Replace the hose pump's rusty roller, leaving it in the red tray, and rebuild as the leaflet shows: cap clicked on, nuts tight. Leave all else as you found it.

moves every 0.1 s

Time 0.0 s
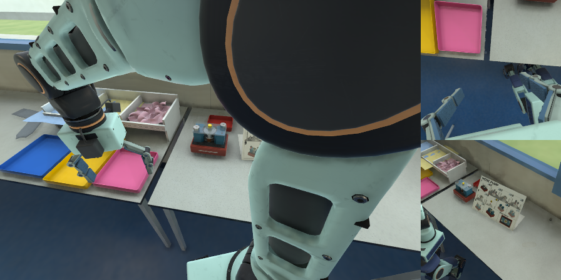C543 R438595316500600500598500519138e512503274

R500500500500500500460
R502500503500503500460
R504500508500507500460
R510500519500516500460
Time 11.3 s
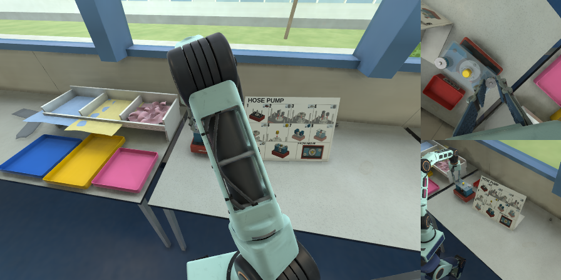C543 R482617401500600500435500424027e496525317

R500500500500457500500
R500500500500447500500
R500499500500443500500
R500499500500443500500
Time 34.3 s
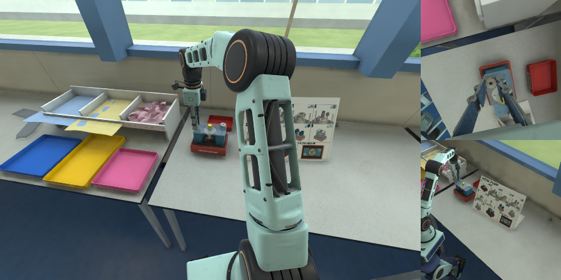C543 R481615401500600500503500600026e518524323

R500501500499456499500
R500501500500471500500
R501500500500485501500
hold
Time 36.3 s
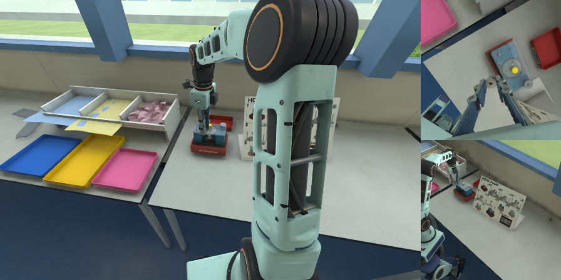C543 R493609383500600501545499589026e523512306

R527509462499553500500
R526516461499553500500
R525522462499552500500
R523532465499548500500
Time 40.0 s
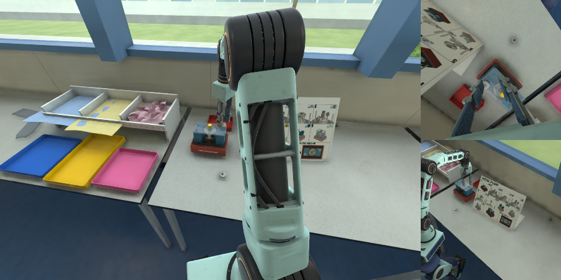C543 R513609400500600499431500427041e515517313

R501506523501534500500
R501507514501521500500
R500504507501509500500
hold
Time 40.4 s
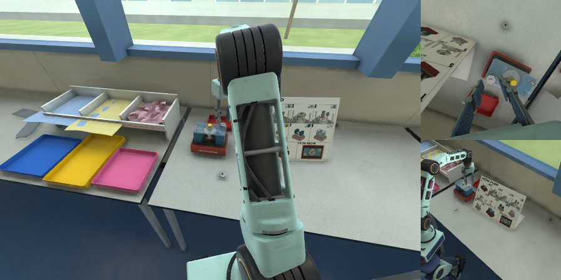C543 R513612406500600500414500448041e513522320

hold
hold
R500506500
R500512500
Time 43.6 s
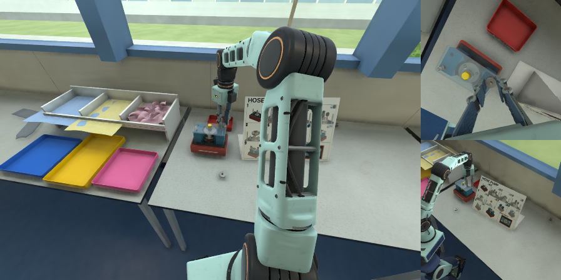C543 R513617406500600500568500573027e533523323

R500500501500442500500
R500500501500443500500
R500500501499444500500e515506504
R500500501499442500500
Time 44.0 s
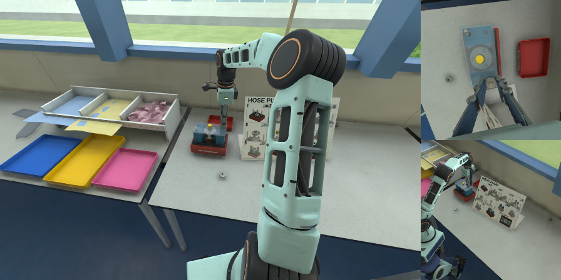C543 R513617406500600500489500599027e538525324

R500501501499442500500
R500501501499443500500
R500501501499444500500
R500501500499446500500
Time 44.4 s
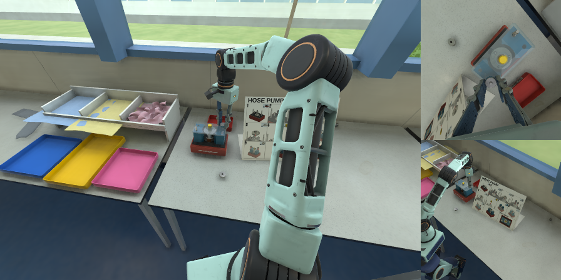C543 R513617406500600500418500557027e544528325

R500501500500458500500
R500501500500472500500
R500501500499485500500
hold
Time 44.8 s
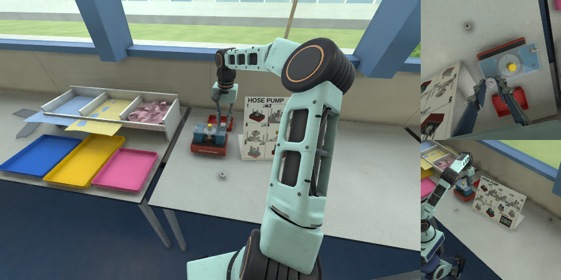C543 R513617406500600500403500524027e547529326

hold
R500501500500500499515
R500501500500500499509
hold
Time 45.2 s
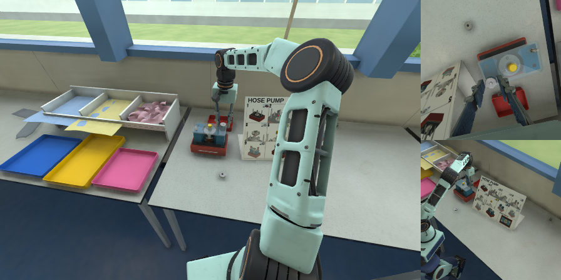C543 R513617406500600500403501524037e547529326

hold
R500499500500502500500
R500500500500510500500e501500500
R500500500501521500500
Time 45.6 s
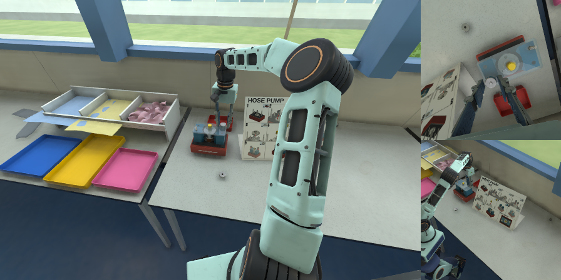C543 R513617406500600500406500534037e547529326

R500500500501536500500
R499499500501549500500
R499500500500556501500
R500500500500557501500
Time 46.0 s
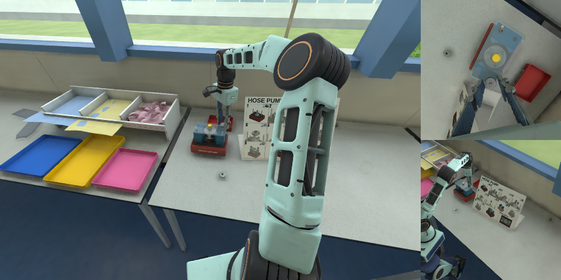C543 R513617406500600500453500588037e542527325

R501500500501558500500
R500499500501557499500
R500500500500558500500
R500500500500557500500
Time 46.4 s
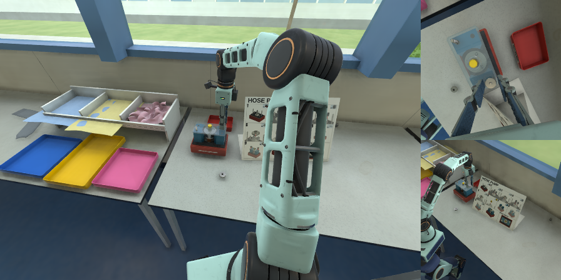C543 R513617406500600500536500593037e536524324

R500500500500557500500
R499499500501557500500
R500499500501557500500e491498497
R500500500500557500500
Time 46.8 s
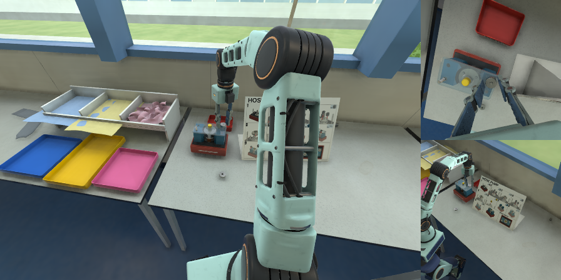C543 R513617406500600500594500533037e531523323

R501501500500558500500
R500500500500557500500
R500500500501558500500
R500500500501558500500
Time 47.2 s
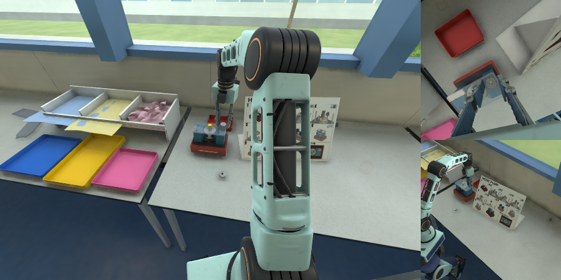C543 R513617406500600500587500450037e526522322

R500500500500558500500
R500499500500558500500
R500500500500558500500
R500500500501558500500
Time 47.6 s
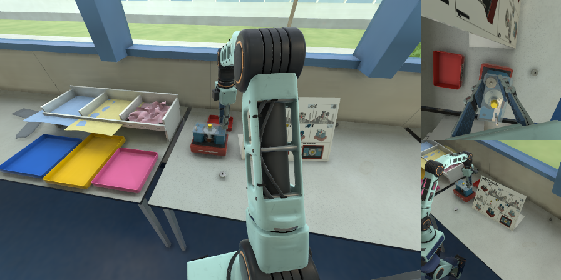C543 R513617406500600500518500402037e521522322

R500500500501556500500
R500500500500557500500
R500500500500557500500
R500500500500554500500
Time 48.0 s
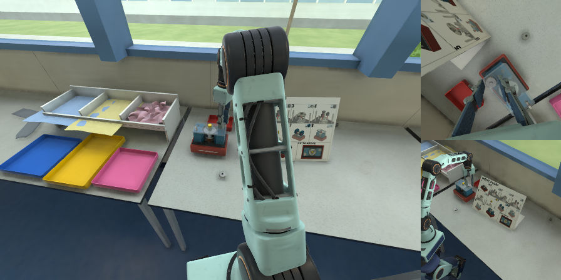C543 R513617406500600500439500421037e515522321

R500500500500542500500e494500499
R500500500500529500479
R500501500500515500500
hold
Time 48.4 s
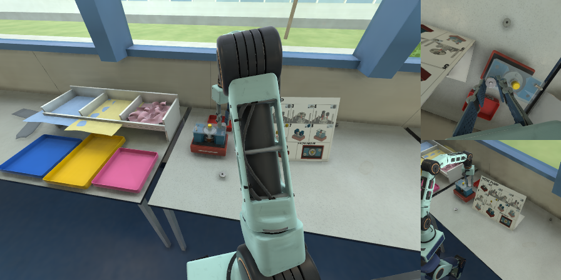C543 R513617406500600500414500449028e513523321

hold
hold
hold
R500500500500498500500
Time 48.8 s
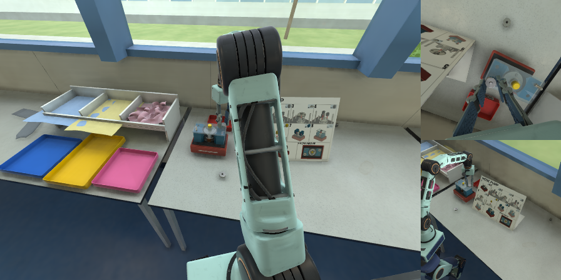C543 R513617406500600500415500448027e513523321

R500500500500490500500
R500500500500480500500
R500500500500465500500
R500500500500451500500
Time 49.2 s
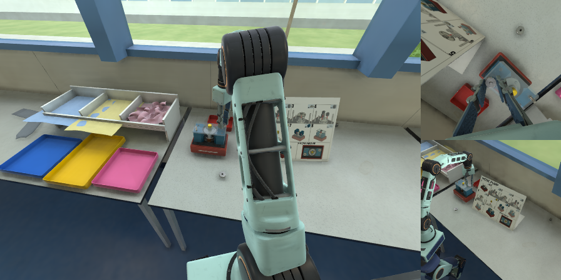C543 R513617406500600500442500418027e515523321

R500500500500444500500
R500500500500444500500
R500499500500444500500
R500499500500443500500
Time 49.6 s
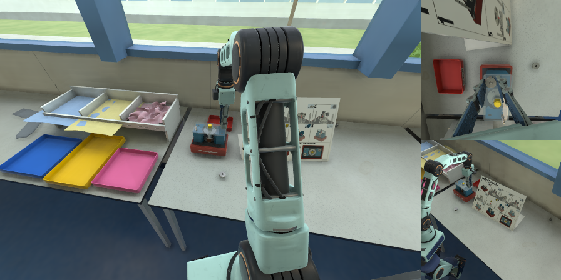C543 R513617406500600500524500403027e520522321

R501499500500443500500
R501499501500443500500
R500499501500442499500e514501502
R500499501500443499500
